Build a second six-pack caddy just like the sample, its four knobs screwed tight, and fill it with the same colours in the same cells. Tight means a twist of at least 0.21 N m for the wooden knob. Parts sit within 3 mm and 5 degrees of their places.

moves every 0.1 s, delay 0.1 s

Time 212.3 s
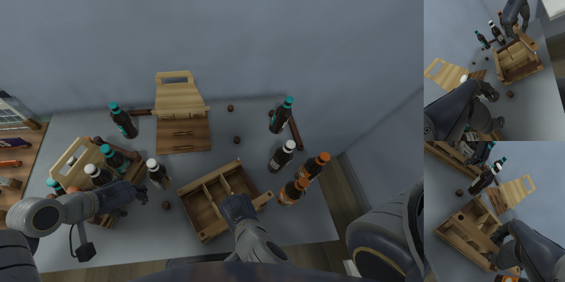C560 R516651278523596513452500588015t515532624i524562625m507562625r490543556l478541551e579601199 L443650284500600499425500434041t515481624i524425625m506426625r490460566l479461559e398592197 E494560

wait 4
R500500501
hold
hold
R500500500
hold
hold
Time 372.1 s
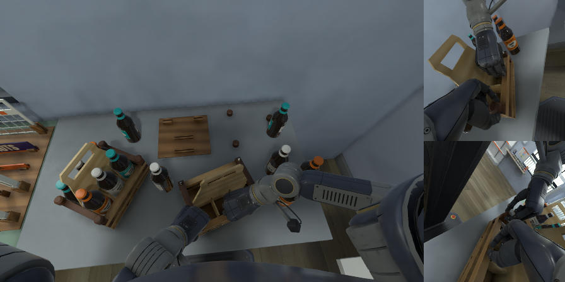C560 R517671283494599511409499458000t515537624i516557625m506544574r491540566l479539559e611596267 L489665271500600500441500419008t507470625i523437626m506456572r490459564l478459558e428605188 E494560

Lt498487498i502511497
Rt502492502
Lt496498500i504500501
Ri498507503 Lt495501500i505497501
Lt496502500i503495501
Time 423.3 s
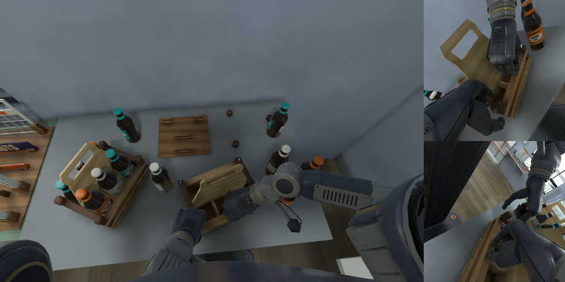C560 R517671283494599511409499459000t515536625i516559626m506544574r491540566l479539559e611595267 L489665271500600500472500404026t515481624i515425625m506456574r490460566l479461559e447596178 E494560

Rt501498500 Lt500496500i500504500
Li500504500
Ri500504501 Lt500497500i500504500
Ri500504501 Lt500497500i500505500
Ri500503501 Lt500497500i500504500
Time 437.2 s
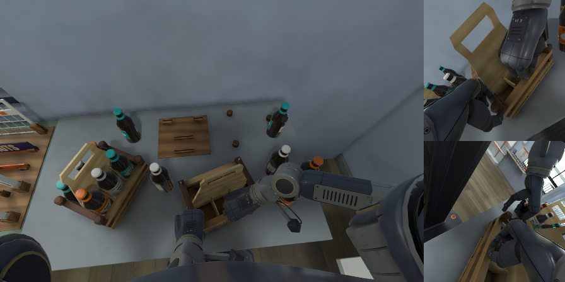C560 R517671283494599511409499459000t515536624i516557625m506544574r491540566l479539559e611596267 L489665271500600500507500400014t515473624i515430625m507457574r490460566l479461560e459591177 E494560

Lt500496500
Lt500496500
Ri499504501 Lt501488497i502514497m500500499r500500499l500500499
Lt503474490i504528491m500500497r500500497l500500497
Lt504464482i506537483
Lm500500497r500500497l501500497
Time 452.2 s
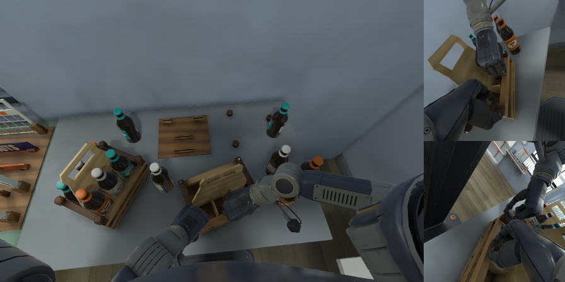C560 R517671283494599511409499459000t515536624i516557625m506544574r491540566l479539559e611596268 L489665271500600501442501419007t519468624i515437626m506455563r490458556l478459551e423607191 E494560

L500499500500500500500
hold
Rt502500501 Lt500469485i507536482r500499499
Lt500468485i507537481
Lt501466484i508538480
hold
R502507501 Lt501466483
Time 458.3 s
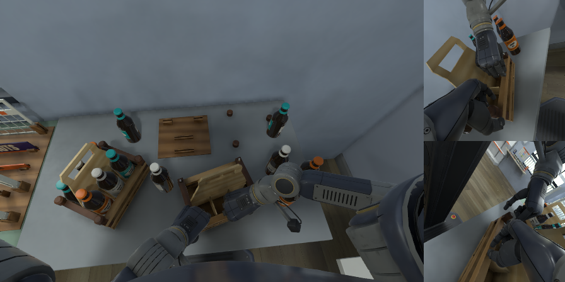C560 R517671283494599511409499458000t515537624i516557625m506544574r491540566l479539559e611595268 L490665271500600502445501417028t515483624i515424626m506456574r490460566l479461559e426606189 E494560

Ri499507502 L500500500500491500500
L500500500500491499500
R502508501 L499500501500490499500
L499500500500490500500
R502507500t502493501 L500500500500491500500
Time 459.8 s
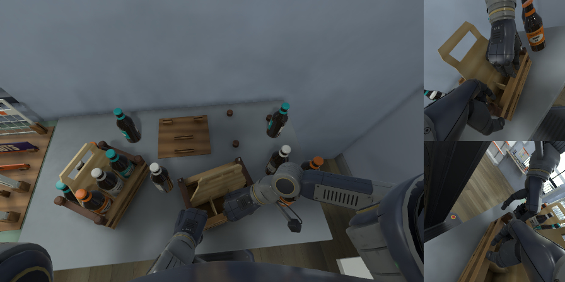C560 R518671283494599511409499459006t516533626i515563627m506544574r491540566l479539559e611595267 L490665271500600501474501404028t515483624i515424626m506456574r490460566l479461559e442598180 E494560

R494502508499506497500t499500500i501495499
R495502506i501495499 L499501500
R497502503500502500500t498502499i501496499
Rt498503499i500497499
Ri500499500
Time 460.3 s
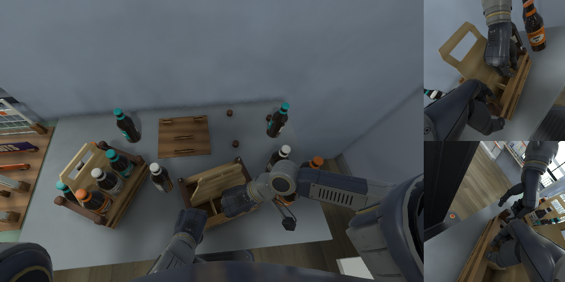C560 R516671285497599510407501464003t517533625i516557625m506544574r491540566l479539559e610598268 L490665271500600501474501403028t515483624i515424626m506456574r490460566l479461559e443598180 E494560

Rt498503499
R500504500t498503499i500501500
R500506500t498503499
R500507501
R500507501
R501508501t499503500i499503501
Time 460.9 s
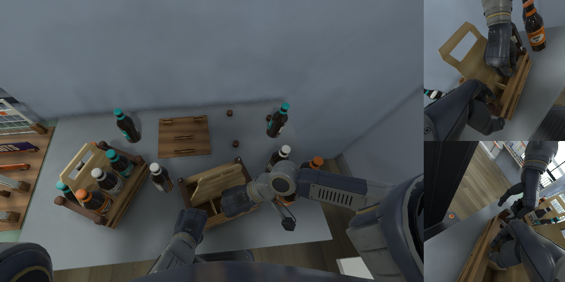C560 R516671285497599510407501464000t515535624i516556625m506544574r491540566l479539559e610598268 L490665271500600502474502403028t515483624i515424626m506456574r490460566l479461559e443598180 E494560

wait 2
Rt500502499
Rt500502499
R500507501i499503501
hold
R501508501i499505502
Rt501502500
Ri499506502
Rt501501500i499507502
Ri499508502
Rt501500500i499509502
hold
Rt501499500i498510502
L497500502
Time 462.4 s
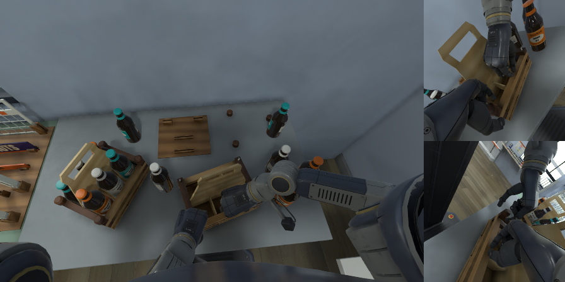C560 R515671285496599510407500464000t514538624i516555625m506544574r491540566l479539559e610598268 L490665271500600502474502403028t515483624i515424626m506456574r490460566l479461559e443598180 E494560

Ri498510502 L495500503
Rt501498501i498511502 L494500504499501500500
Rt502498501 L494501504
Rt502497501i498511503 L494501504
Ri498511503 L495500504
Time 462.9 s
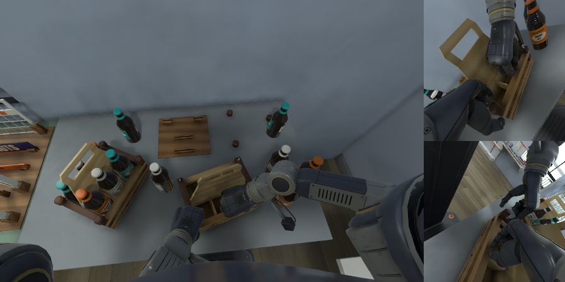C560 R516671285496599510407500464000t514539624i516556625m506544574r491540566l479539559e610598268 L487666273500600501473501404028t515483624i515424626m506456574r490460566l479461559e440600182 E494560

Rt502496501 L496500503
Rt502496501i498512503 L498500501499500500500
Ri498513503
Rt502495502 L500500500
Lt500496500i500505500
Ri498514503 Lt500495500i500506500
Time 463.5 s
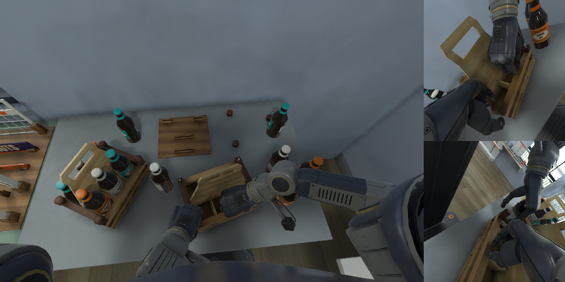C560 R516671285496599510407500464000t515538624i516556625m506544574r491540566l479539559e610598268 L486666274500600500473500404028t515483624i515424626m506456574r490460566l479461559e440601182 E494560

Li500506500
Rt502494501i498514503 Lt500496500i500506499
Rt501493501 Lt500496500i500506499
Lt500496500i500505500
Ri498515502 Lt500496500
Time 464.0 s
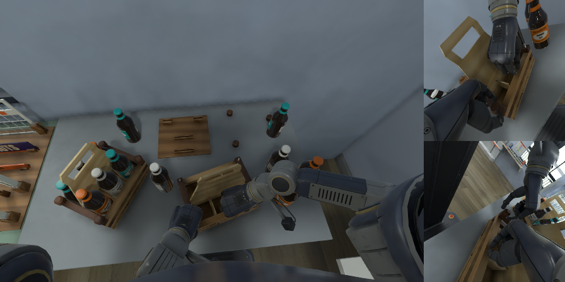C560 R516671285496599510407500464000t516536624i516556625m506544574r491540566l479539559e610598268 L486666274500600500473500404017t515476624i516433625m506456574r490460566l479461559e440601182 E494560

Lt500496500i500504500
Lt500496500i500499500
Ri498514503 Lt500492498i500509497m500500499r500500499l500500499
Lt501484495i502517494m500500497r500500497l500500497
Ri498513503 Lt502478493i504524492
Li504523492m500500497r500500497l501500497
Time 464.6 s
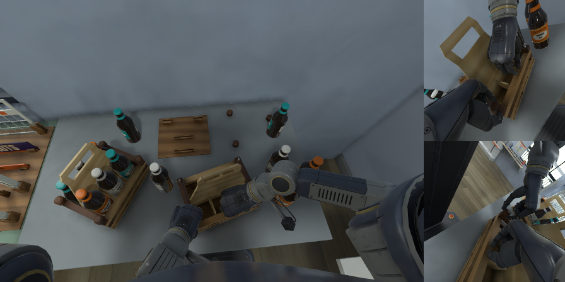C560 R516671285496599510407500464000t516535624i516558625m506544574r491540566l479539559e610598268 L486666274500600500473500404012t515473624i515435625m506456573r490460565l479461558e440601182 E494560

Rt500497501 Lt502478493i503523492m500500497r500500497l501499498
Rt499497501 Lt501481494i501518493m500500497r500500497l500499498
Lt501485496i501514496m500500497r500500497l500500498
Rt499497501 Lt502482494i503517494m500500497r500500497l500500498
Rt499497501 Lt503479493i504520492m500500497l500500498
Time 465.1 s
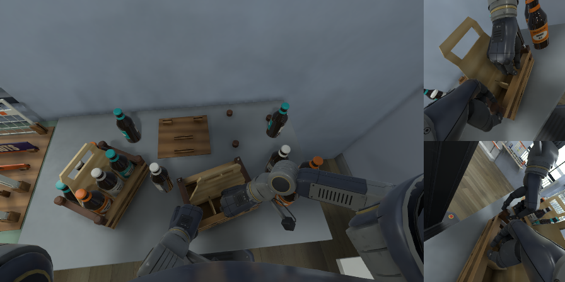C560 R515671285496599510407500464000t516536624i516558626m506544574r491540566l479539559e609598268 L486666274500600500473500404011t515472624i515437625m506456568r490460560l479460554e439601182 E494560

Lt503476492i504523491m500500497r500499498l500499498
R501508500t499498501 Lt503478493i503522492m500500497r500499498
Lt501486496i501513496l500499499
Ri498512502 Lt501487496m500499498r500499499
hold
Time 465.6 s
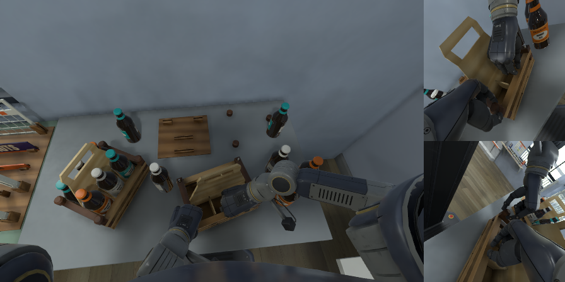C560 R516671285496599510406500465000t516537625i516559626m506544574r491540566l479539559e610598268 L486666274500600500473500404011t515473624i516437625m506456563r490459557l479459551e440601182 E494560

Li501512496r499499499l500499499
Rt498497500i498511502 L499500500500501500500r499499499
L499500500500503500500
L499500500500504500500
Ri498510502 L499500500500504500500
L500500500500503500500
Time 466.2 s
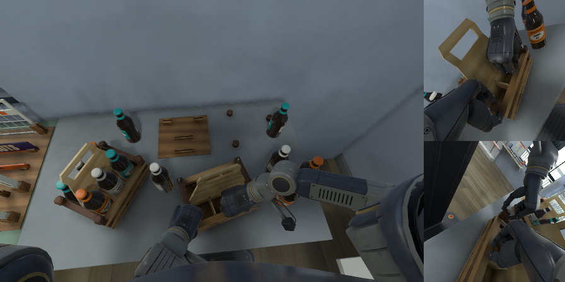C560 R516671285496599510407500464001t514535625i516558626m506544574r491540566l479539559e610598268 L486666274500600500469500405012t515473624i516437625m506455562r490458556l478458551e438602183 E494560

Rt500499500 L500500501500503500500
L500500501500503500500
Rt501500500 L499499500500504500500
Ri499510502 L499499501500504500500r500499500
Rt501501500 L499500501500503500500
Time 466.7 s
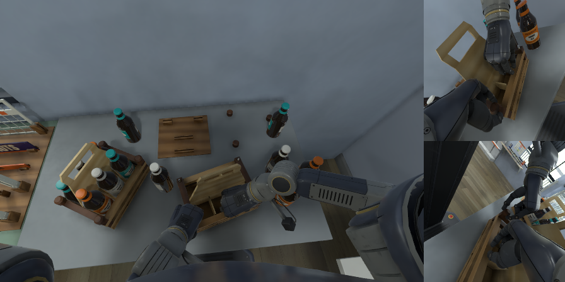C560 R516671285496599510407500464001t514534625i516558626m506544574r491540566l479539559e610598268 L486666274500600500462500407012t516473624i516437625m506455562r490458556l478458551e433604185 E494560

Ri499509502 L499500500500503500500
Rt501502500 L500500500500504500500t500483495i502515495
L500500501500504500500t500486497i502512497
L499500501500503500500t500483495i502515495
Rt501502500 L499500500500503500500t500480494i503517494
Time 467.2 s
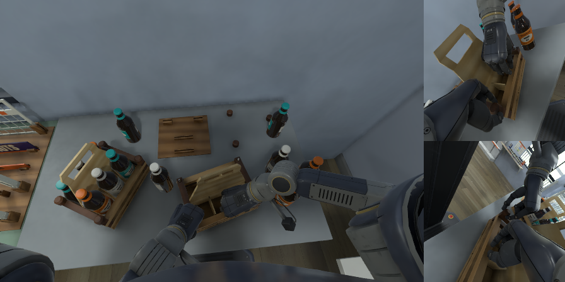C560 R516671285496599510407500464001t514535625i516558626m506544574r491540566l479539559e610598268 L486666274500600500457500410011t517473624i516438625m506455562r490457556l478458551e430605187 E494560

Ri499508502 L499500500500503500500t500477492i503520492
L499500500500504500500t499479493i503519493
Rt502502499 L500500501500504500500t499478493i503520492
Ri499508501 L499500501500504500500t499475491i504523490
Rt501501499i499508501 L499500501500503500500t500472490i505526489
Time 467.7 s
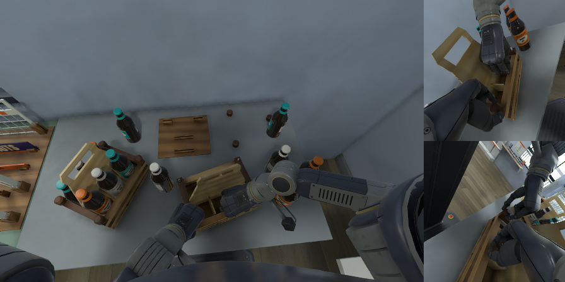C560 R516671285496599510407500464000t516538624i516558626m506544574r491540566l479539559e610598268 L486666274500600501451500413010t518472624i515438625m506455562r490457556l478458551e427606189 E494560

Rt499499500 L499500501500503500500t499471489i505527488
L499500501500504500500
L500500501500504500500
Ri499507502 L500499501500504500500
R502508501
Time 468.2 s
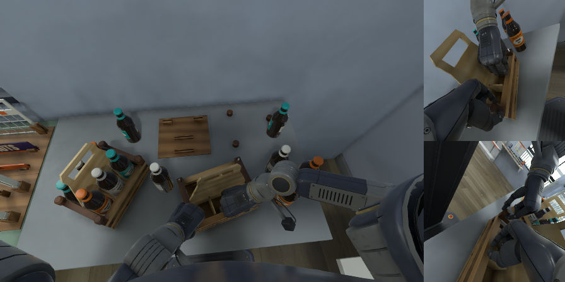C560 R516671285496599510407500465000t515537624i516558625m506544574r491540566l479539559e610598268 L486666274500600500446500416010t519471624i516439625m506455562r490457556l478458551e425606190 E494560

Rt499499501 L500500501500502500500
hold
hold
Rt499498500 L499500501500502500500t496471489
hold
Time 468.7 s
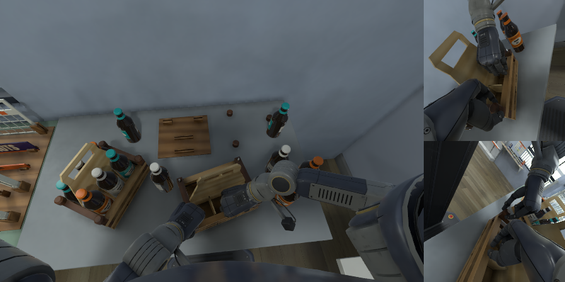C560 R515671286496599510407500465000t515538624i516558626m506544574r491540566l479539559e610598268 L486666274500600500443500418010t519471624i516439625m506455562r490457556l478458551e423607192 E494560

Rt499497500
L500500501500502500500
hold
Ri499507502
L500500501500502500500
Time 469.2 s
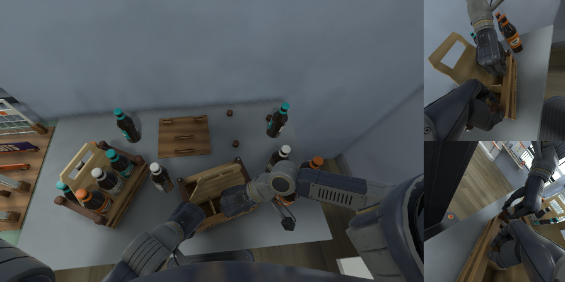C560 R515671286496599510407499464000t514535624i516557626m506544574r491540566l479539559e610598268 L486666274500600500442500418009t519471624i516439625m506455562r490457556l478458551e423607192 E494560

hold
Rt501501500
L499500501500502500500t495472488
hold
Ri499508501
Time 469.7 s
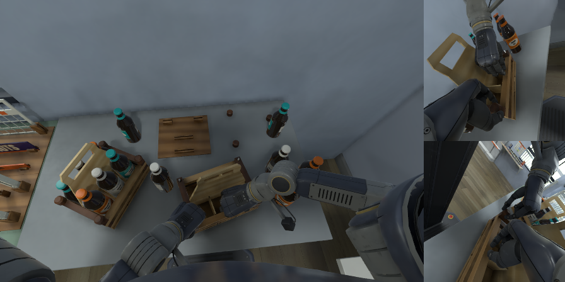C560 R515671285496599510407499464000t515536624i516557626m506544574r491540566l479539559e610598268 L486666273500600500440500420009t519471624i516439625m506455562r490457556l478458551e422608193 E494560

L499500501500502500500
hold
hold
L499499501500502500500t493472489i504527487
hold
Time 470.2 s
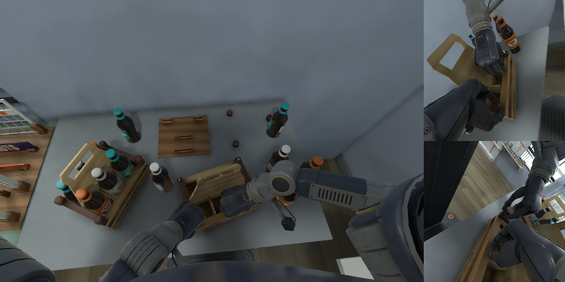C560 R515671286496599510407500464000t515537624i516558625m506544574r491540566l479539559e610598268 L486666273500600500439500421009t519471624i516438625m506455562r490457556l478458551e421608193 E494560

Ri499506502 L499500501500502500500
hold
L499499501500502500500
hold
L499500502500502500500
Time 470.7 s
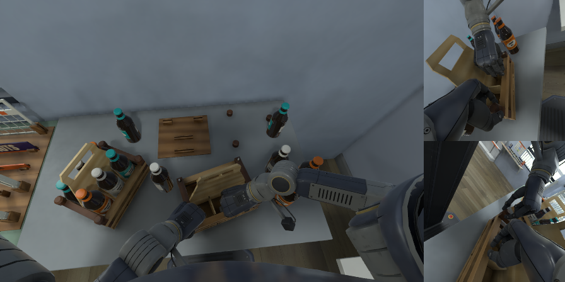C560 R515671285496599510407499464000t515536624i516558626m506544574r491540566l479539559e610598268 L486666273500600500437501422009t519471624i517439625m506455562r490457556l478458551e420608194 E494560

Ri499506502
L499500501500502500500
L500500501500500500500
Ri499507501
hold
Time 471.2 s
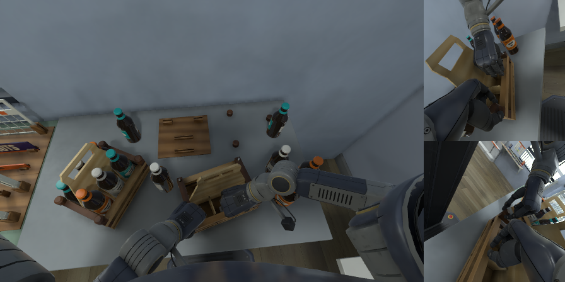C560 R515671286496599510407499464000t515536624i516557626m506544574r491540566l479539559e610598268 L487666273501600500437501423009t518471624i517439625m506455562r490457556l478458551e420608195 E494560

L499500501
Lt492472489
hold
L499500501500502500500
L499500501500504500500
R503509498 L500499502500504500500t506481492i501511496
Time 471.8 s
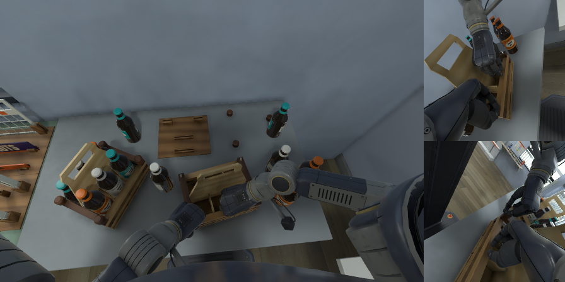C560 R515671286495599510406499465000t515536624i516560626m506544574r491540567l479539559e610598268 L486666273500600500435500424000t510459620i519457618m506455562r490457556l479458551e419608195 E494560

Ri500504501 L500498503501504500500
Ri500504501 L500500500500500500500t508482492
Ri500503501 Lt508479491i502511494
hold
Ri500502501 Li502512494
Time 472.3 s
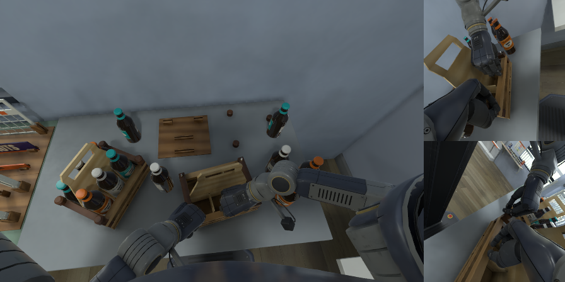C560 R515671286496599510406499465000t515536624i516559626m506544574r491540567l479539559e610598268 L486667272500600500434500425000t510457620i519459619m506455562r490457556l479458551e418608195 E494560

Lt508479491i502512493
Ri500502501 Li503512493
Ri500502501 Li503513492
L502497501t508482493i502509495m500500502r500500501l500501501
Ri500501500 L503493501t507494499i499497501m500501506r500502504l500501503
L503489501t506506503i497483506m500501507r500502508l500501505
Rt500501500 L501487501t506510503i497481505m500502508r500502508l500501505
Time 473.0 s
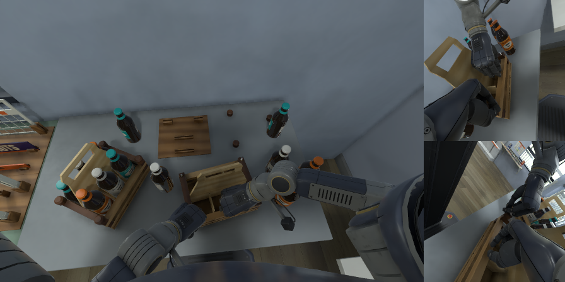C560 R515671286495599510406499465000t515536624i516559626m506544574r491540567l479539559e610598268 L487664272500600500433500425000t509458622i518457620m506456567r490459560l479459553e418608195 E494560

L499487501500499500500i497483505m500500507l500501505
L499488501500497500500m500500502r500501503l500501504
L498492502500492500500m500500502l500501503
Ri500499500 L498496504500487500500m500500501r500500501
L497498505500484500500
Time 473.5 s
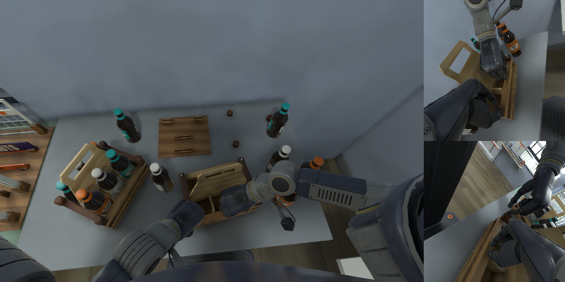C560 R515671286496599510406500465000t515536624i516559626m506544574r491540567l479539559e610598268 L486659274500600500443500418003t515467624i516440625m506457574r490460566l479461559e422607192 E494560

L497499505500483500500
L498499505500484500500
Rt501500500i501499500 L498499505500486500500
Ri501498500 L498499504500488501500
L498500504500489501500
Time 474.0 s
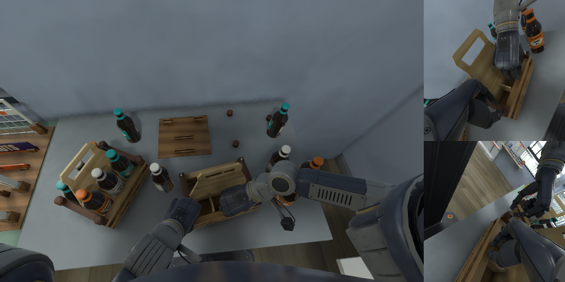C560 R515671286496599510406499465000t515536624i516559626m506544574r491540567l479539559e610598268 L485658276500600500466500406004t515467624i516440625m506456574r490460566l479461560e432605187 E494560

L499500503500492500500
Ri501498499 L500500501500496500500
Rt501501500
hold
hold
Lt500502501i500496501m500500501
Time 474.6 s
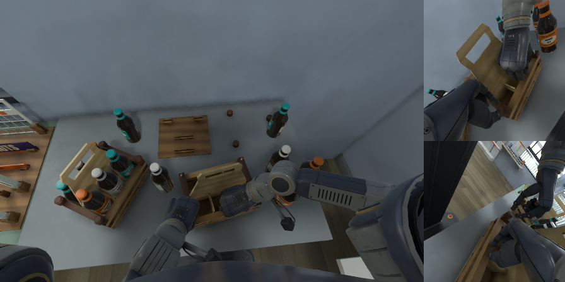C560 R515671286496599510406500465000t514536624i516558625m506544574r491540567l479539559e610598268 L484658277500600500475500403004t515467624i516440625m506456574r490460566l479461560e437604185 E494560

Ri500497499 Lt500512503i499484503m499500513
Lt500528502i501472502m498485536
Ri501497500 Lt500538499i504466499m498455547
Lt500533496i507472497m500445535
Li506482496m502454514
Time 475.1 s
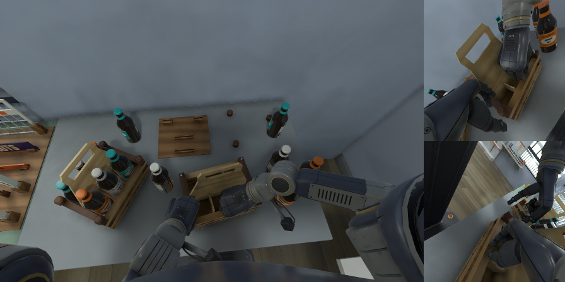C560 R515671286496599510406500465000t514536624i516557626m506544574r491540567l479539559e610598268 L484658277500600500475500403079t515504625i519403626m504418624r490460566l479461560e437604185 E494560

Rt502501500 Li505491498m502475501
Lm501490499
Rt503501500
hold
Lt500487501i500512501m500509500
L499501500t500483501i500516501m500512500
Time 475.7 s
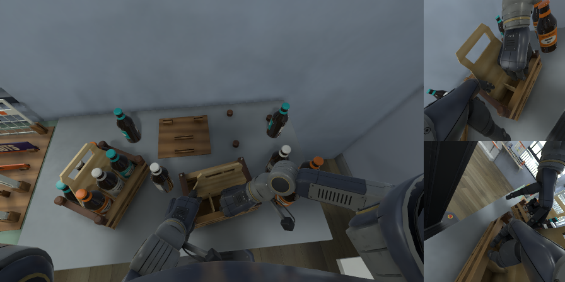C560 R515671286496599510406500465000t514536625i516557626m506544574r491540567l479539559e610598268 L484658277500600500475500403096t515509624i524397625m506396625r490460566l479461560e437604185 E494560

Rt503502500 L499502500t500485501i500514500m500512500
L499503499t500487500i500512500m500512500
L499503499t500486500i500513500m500512500
L499502499t500487500i500513500m500512500
Ri500499499 L499502499t500496500i500505500m500512500
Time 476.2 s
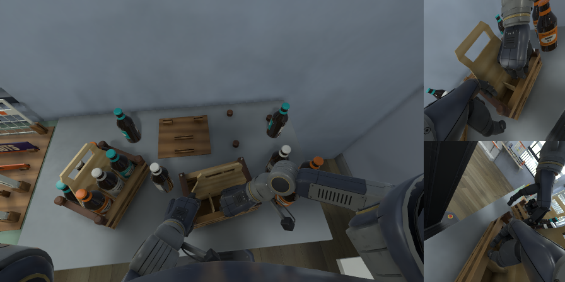C560 R515671286496599510406500465000t514536625i516557626m506544574r491540567l479539559e610598268 L484660277500600500475500403051t515484624i524421625m506417625r490460566l479461560e437604185 E494560

L499503500t500498500i500505500m500505500
L500502500t500498500m500505500
Rt504501499 Li500502500m500501500r500500499
Ri500497499 Lt501487498i499506499m500507499r500500497l500500498
Lt500497500i500502500m500502500r501500500l501500500
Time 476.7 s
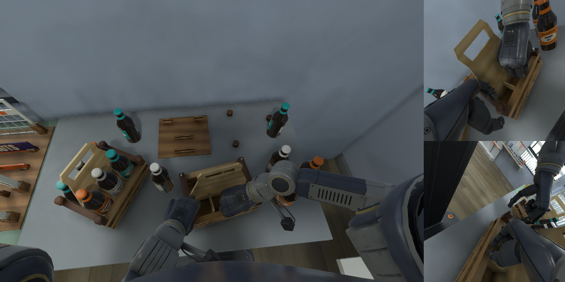C560 R515671286496599510406500465000t515537624i516558625m506544574r491540567l479539559e610598268 L483660277500600500475500403038t515479624i524427625m506425625r490460565l479461559e437604185 E494560

Lt500502500i500499500r500500501
Ri500498500 L500501499l500500501
Rt503500500 L500504499
L500506499
Rt501500501 L501506500
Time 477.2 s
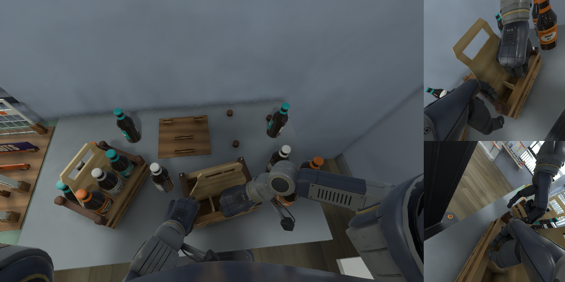C560 R515671285496599510406499465000t517537624i516557625m506544574r491540567l479539559e610598268 L483662277500600500475500403040t515481624i524426625m506426625r490460566l479461560e437604185 E494560

L501506500
L500505500501500500500
Rt500499501 L500505500
Rt500498501i500498500 L500506500
L499506500
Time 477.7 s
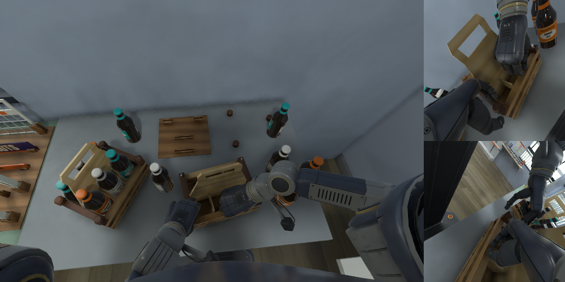C560 R515671286496599510406500465000t517538624i516557625m506544574r491540567l479539559e610598268 L483665277500600501475501403040t515481624i524426625m506426625r490460566l479461560e437604185 E494560

Rt499497501
hold
Ri500499500
Rt498496500 L501500500
Lt500495500i500504500m500505500
hold
Lt500495500i500504500m500505500
Ri500501500 Lt500496500i500504500m500505500
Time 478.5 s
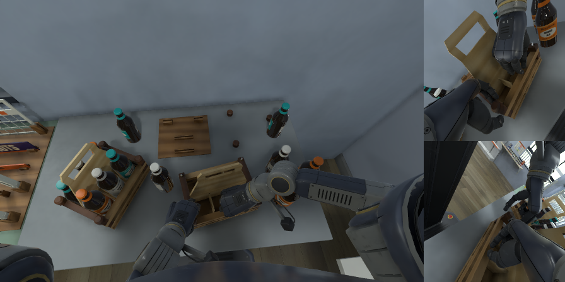C560 R515671285496599510406499465000t515536624i516556626m506544574r491540567l479539559e610598268 L483666277500600501475501403032t515477624i524429625m506431625r490460566l479461560e437604185 E494560

Lt500496500i500504500m500505500
Li500504500m500505500
Rt499498501i500501500 Lt500496500i500504500m500505500
Ri500502500 Lt500499500i500504500m501500500
Li500499500m500501500
Lt501490498i499504499m500506498r500500499l500500499
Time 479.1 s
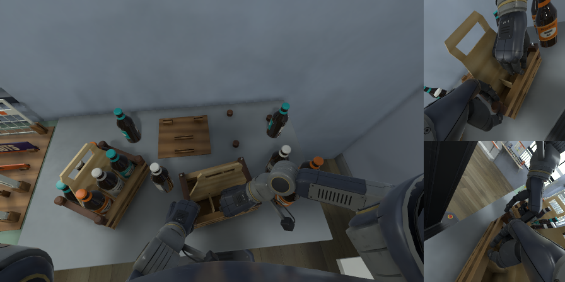C560 R515671285496599510406500465000t515537624i516558625m506544574r491540567l479539559e610598268 L483666277500600501475501403024t515473624i524434625m506436626r490460566l479461560e437604185 E494560

Lt502481495i499508498m499510496r500500497l500500497
Li499508498l501500497
Lt501482495i499509498m500510496r500500497
Lm500510496r500500497l501499498
Rt499496501 Ll500500498
Lr500500497l500500498
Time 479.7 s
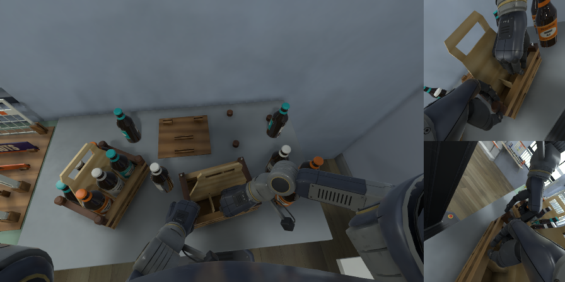C560 R515671285496599510406500465000t515537624i516558625m506544574r491540567l479539559e610598268 L483666277500600501475501403020t515471624i524436625m506437625r490460562l479460556e437604185 E494560

Ri500500501 Lt501482494r500499497l500500498
hold
Rt499496501 L500500500500502500500r500499497l500499498
Rt499496501 L500500500500504500500
L500500500500504500500
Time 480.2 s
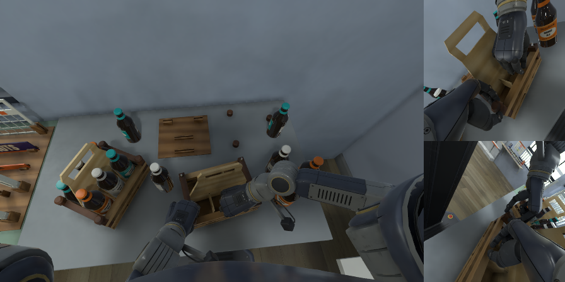C560 R515671285496599510406499465000t515536624i516556626m506544574r491540567l479539559e610598268 L483666277500600501474501404020t516471624i524436625m506437625r490459558l479460552e435604185 E494560

L500500500500504500500t501481494i498509497r500499499l500499499
Ri500502500 L501500500500505500500t500479493i498511497m500511496
L501499500500505500500t500476492i498512496m499513495r500499499
L500499499500504500500t500475491r500499499
L501500499500504500500
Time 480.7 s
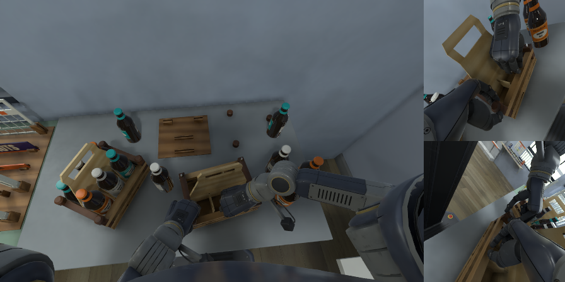C560 R515671285496599510406500465000t515537624i516557625m506544574r491540567l479539559e610598268 L483666277500600501466501406019t516471624i524435625m506438625r490458556l479459551e431605187 E494560

L501500500500504500500i498513496
L500499500500504500500
L501499500500504500500
L501500500500505500500
Ri500502501 L501499500500505500500
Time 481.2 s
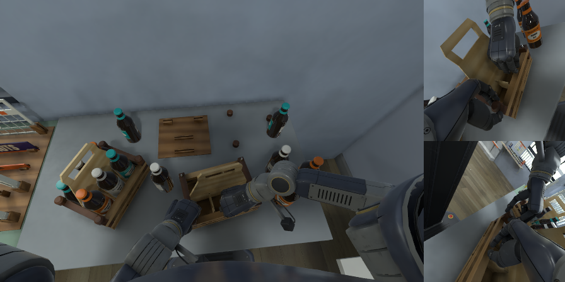C560 R515671285496599510406500465000t515537624i516557625m506544574r491540567l479539559e610598268 L483666277500600501460501408019t517471624i523435625m505438625r490457556l479458551e429606189 E494560

L500499500500504500500
L500500499500504500500t498476491m501512495
L501500499500505500500
L501499499499505500500
Rt500495501 L501499499499504500500
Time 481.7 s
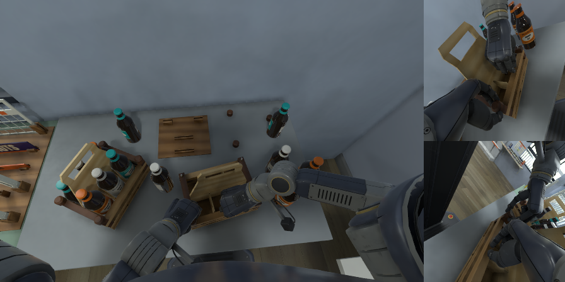C560 R515671285496599510406500465000t515536624i516557625m506544574r491540567l479539559e610598268 L483666277500600501452501412018t515470624i523435626m506439625r490457556l479458551e425607191 E494560

L501499499500504500500
L501499499500504500500
L501499499500505500500
Ri500503501 L501499499500505500500
Rt500496501 L501500499500504500500
